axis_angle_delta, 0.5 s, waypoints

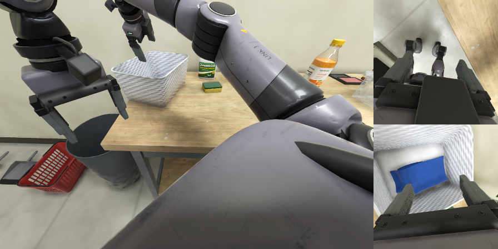R 668 -348 216, 38 -40 -83, 37 -76 54, 94. L 399 -61 162, 0 0 -100, 0 -100 0, 94. Camera 119 -57 351, 53 -50 -68, -68 -73 0

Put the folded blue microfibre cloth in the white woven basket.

right position: -1.2 1.3 -5.2; rotation: 0.96 0.25 0.09 23.4; gripper: 4.6
left position: 0.0 0.0 0.0
